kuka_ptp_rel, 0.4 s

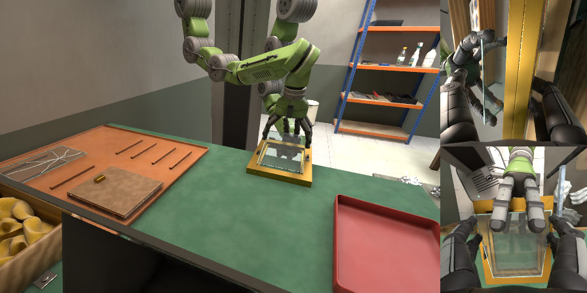R joints -42 11 48 47 132 148 97, 398 156 63, -21 7 -98, 35 94 -1, 121, tips 18 -69 147, 18 68 147, -18 69 147, -18 -68 148. L joints 30 -24 3 76 -81 93 17, 405 154 33, 83 -44 35, 31 -16 -94, 73, tips 18 4 145, 18 -85 142, -18 -90 139, -18 2 144. Torso joints 708. Base. Camera 1046 -39 340, -89 -3 -45, -5 100 2

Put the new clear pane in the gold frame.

R: PTP_REL {A1 0.12, A2 0.48, A3 -2.22, A4 0.84, A5 1.45, A6 -1.91, A7 1.21}
R: GRIP(105.7)
